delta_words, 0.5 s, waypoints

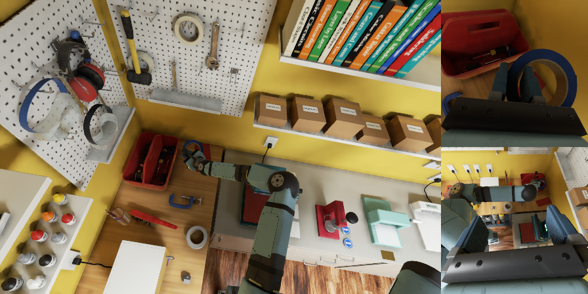R 537 364 113, -85 48 24, 15 -22 96, 94. L -64 985 562, -59 49 64, 66 -16 74, 23. Camera 1305, 10 84 53, 99 -12 0

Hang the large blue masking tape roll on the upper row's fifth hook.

R near 1 L right 17 up 195 away 43 tipaway 22 cw 12 tipleft 5 close 23
